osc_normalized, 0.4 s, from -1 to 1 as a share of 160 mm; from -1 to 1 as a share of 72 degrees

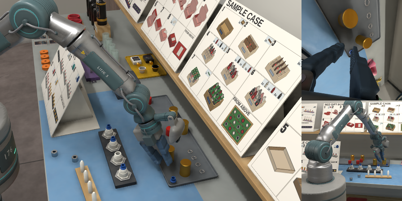R 750 -99 68, 41 -7 -91, 85 -34 41, 22. Base. Camera 713 -993 881, -2 84 -54, 100 4 2

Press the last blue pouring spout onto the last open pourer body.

[0.160, -0.149, -0.027, 0.021, -0.015, -0.306, 0.52, 0.000, 0.000, 0.000]
